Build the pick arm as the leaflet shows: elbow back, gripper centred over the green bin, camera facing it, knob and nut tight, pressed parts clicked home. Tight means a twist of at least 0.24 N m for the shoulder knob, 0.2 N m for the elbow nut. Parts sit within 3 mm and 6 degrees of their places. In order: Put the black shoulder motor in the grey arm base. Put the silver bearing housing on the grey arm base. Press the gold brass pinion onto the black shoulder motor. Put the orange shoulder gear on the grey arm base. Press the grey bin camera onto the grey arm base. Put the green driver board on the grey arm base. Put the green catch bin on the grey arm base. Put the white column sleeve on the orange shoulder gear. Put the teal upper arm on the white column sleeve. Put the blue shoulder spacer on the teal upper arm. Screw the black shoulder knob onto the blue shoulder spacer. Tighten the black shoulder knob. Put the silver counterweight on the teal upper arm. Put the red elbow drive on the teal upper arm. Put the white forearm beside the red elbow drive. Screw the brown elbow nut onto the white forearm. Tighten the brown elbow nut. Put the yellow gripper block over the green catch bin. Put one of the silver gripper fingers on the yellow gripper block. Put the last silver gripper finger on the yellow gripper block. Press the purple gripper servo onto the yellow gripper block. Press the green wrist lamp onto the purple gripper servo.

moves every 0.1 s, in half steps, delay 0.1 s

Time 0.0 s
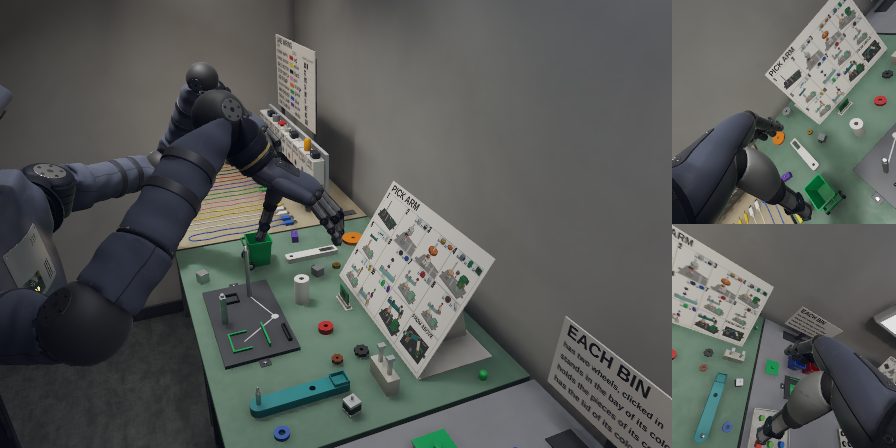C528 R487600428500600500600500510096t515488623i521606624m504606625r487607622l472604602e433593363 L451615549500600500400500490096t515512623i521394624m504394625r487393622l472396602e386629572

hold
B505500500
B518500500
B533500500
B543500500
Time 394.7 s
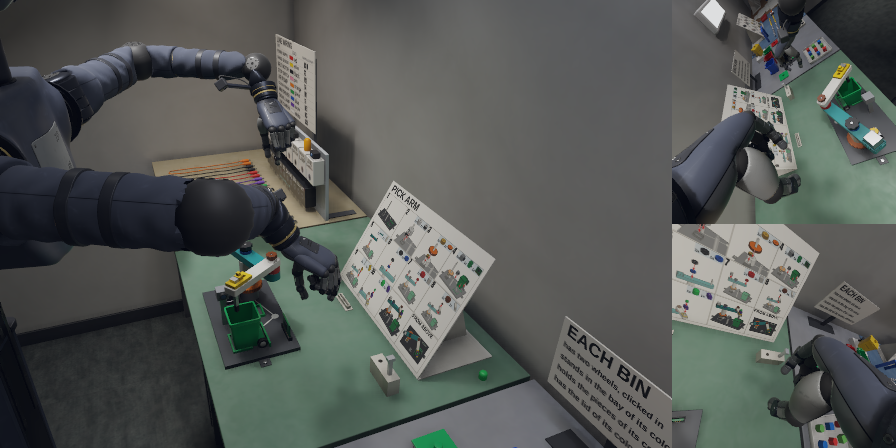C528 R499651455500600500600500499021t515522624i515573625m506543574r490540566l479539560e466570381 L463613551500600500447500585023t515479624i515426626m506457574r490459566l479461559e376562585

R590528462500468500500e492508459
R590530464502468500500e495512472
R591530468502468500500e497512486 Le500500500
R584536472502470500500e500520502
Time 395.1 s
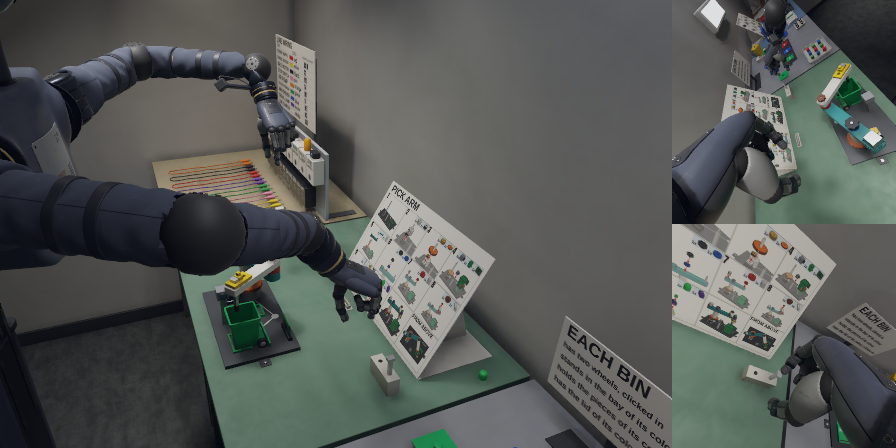C528 R519657447499600500597501523021t515522624i515573625m506543574r490540566l479539560e464572375 L463614551499600500447500585023t515479624i515426626m506457574r490459566l479461559e376563585

R574542474502474500500
R549550482500480500500
R529542491500488498500
R512528497
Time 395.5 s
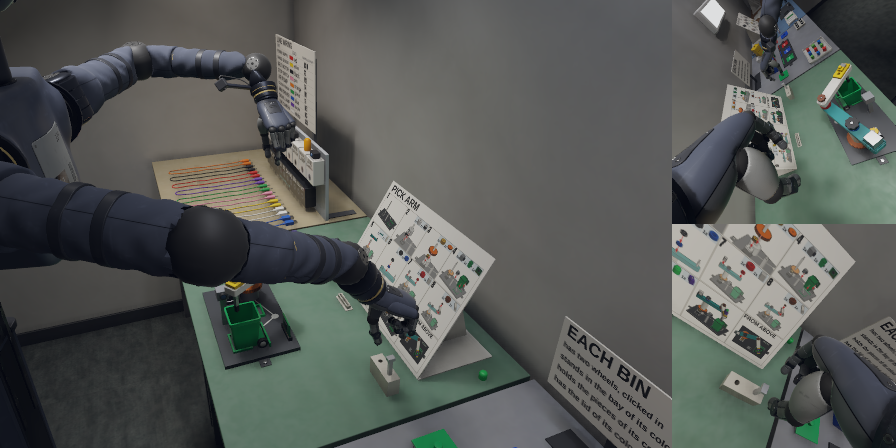C528 R530666443499600499593501538021t515522624i515573625m506543574r490540566l479539560e465578378 L463613551500600500448500585023t515479624i515426626m506457574r490459566l479461559e376563585

R504508499502500500500
hold
hold
R497522505
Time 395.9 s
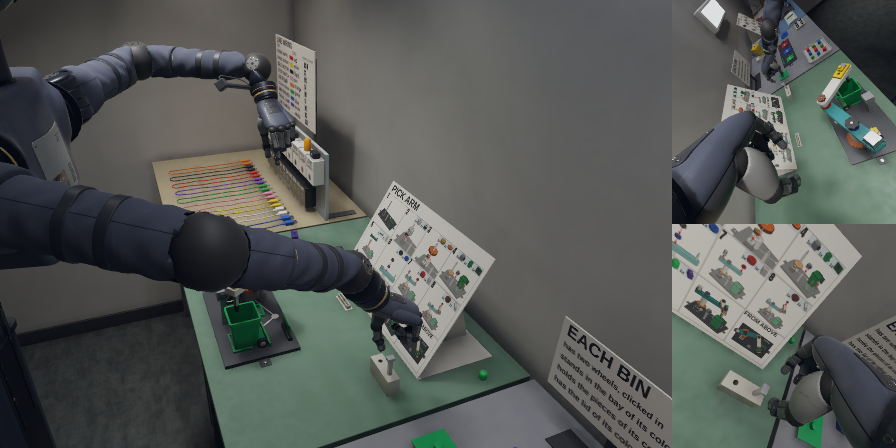C528 R531667442500600500592500538021t515522624i515573625m506543574r490540566l479539560e465579378 L463613551500600500447500585023t515479624i515426626m506457574r490459566l479461559e376563585

R496542509
R496546507
R498538500
R498524499
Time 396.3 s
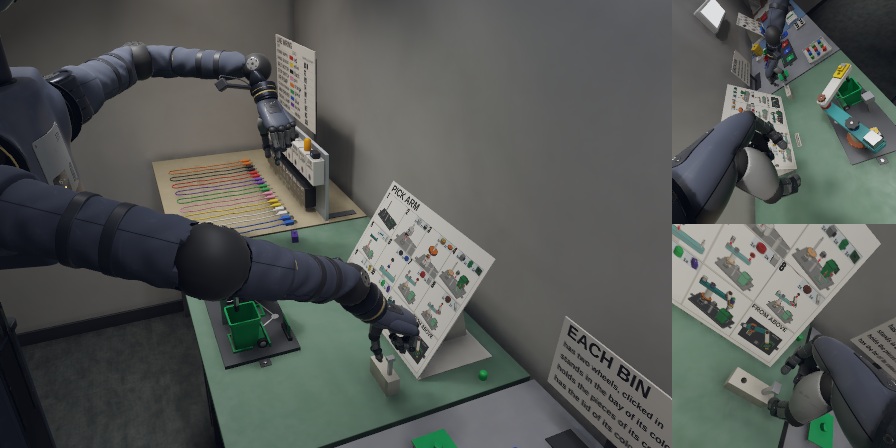C528 R530676444499600500593500538021t515522624i515573625m506543574r490540566l479539560e464585381 L463613551500600500447500585023t515479624i515426626m506457574r490459566l479461559e376563585

R498506500500500498500
hold
hold
R503500497t500504500i500495500
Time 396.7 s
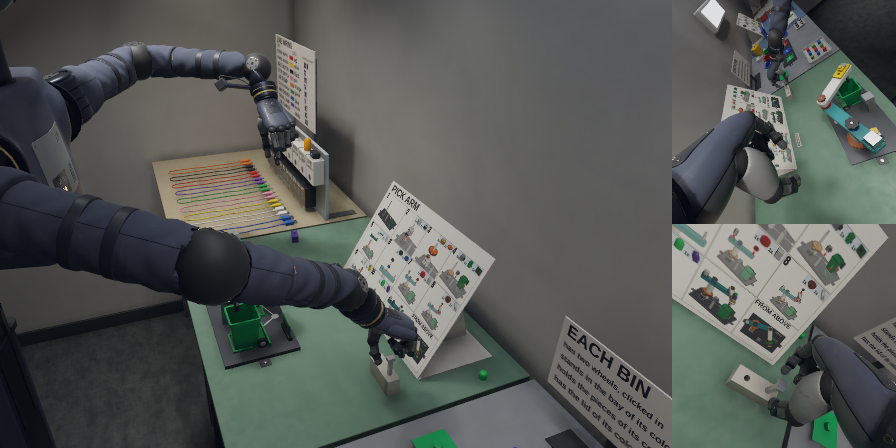C528 R530677444500600500593500538021t515522624i515573625m506543574r490540566l479539560e464586382 L463613551500600500447500585023t515479624i515426626m506457574r490459566l479461559e376563585

R505502497t500505500i500494500e502498508
Rt500505500i500494500
Rt500505500i500494500
Rt500504500i500494500
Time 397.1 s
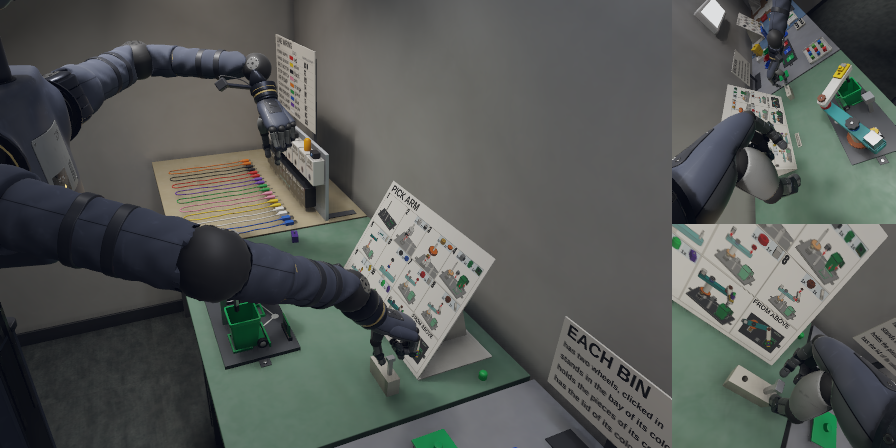C528 R531677443500600500593500538013t515527624i515566626m506543574r490540566l479539560e464586382 L463613551500600500447500585023t515479624i515426626m506457574r490459566l479461559e376562585

Rt500504500i500494500
Rt500504500i501494500
Rt500504500i501494500
Rt500505500i501494500
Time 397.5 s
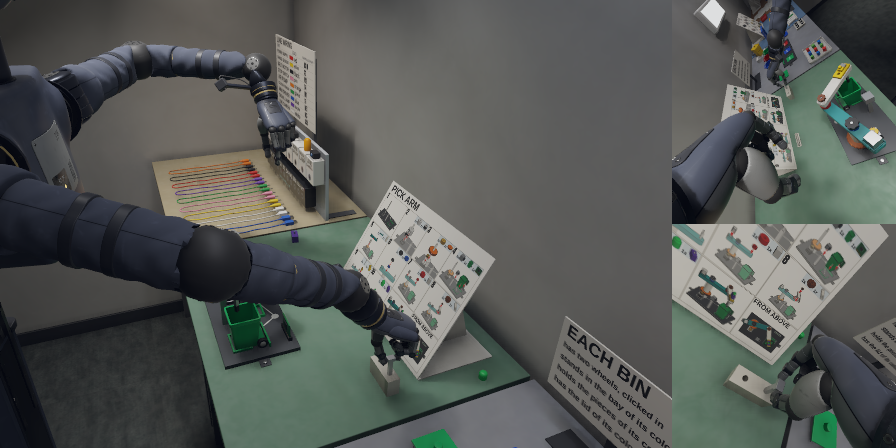C528 R531677443500600500593500538006t515531625i516560626m506543574r490540566l479539560e464586382 L463613551500600500448500585023t515479624i515426626m506457574r490459566l479461559e376562585

Rt500503499i500496499
Rt501507498i501492497m500500498r500500498l500500498
Rt501509497i501491496m500500497r500500497
Rt501511497i502490497l501500497
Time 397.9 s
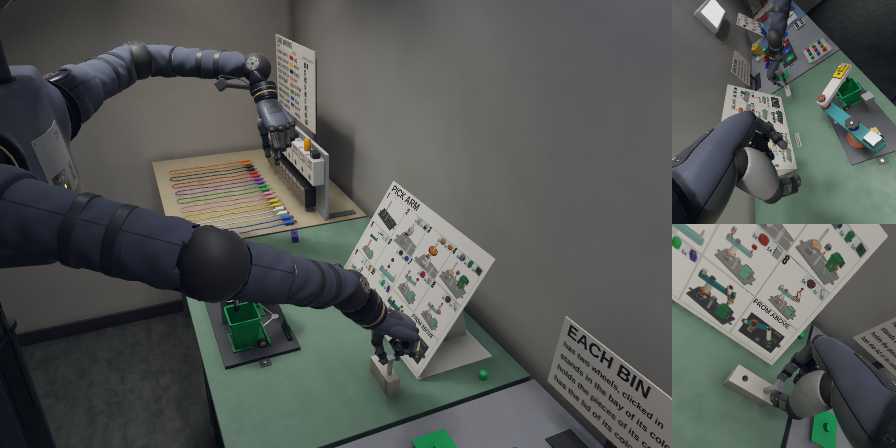C528 R531677443500600500593500538004t515532624i516558625m506543572r490540564l479539558e464586382 L463613551500600500447500585023t515479624i515426626m506457574r490459566l479461559e376562585

Rm500500497r500500497
Rm500500497r500500497l501501497
Rm500500497
Rm500500497r500500497l500500498
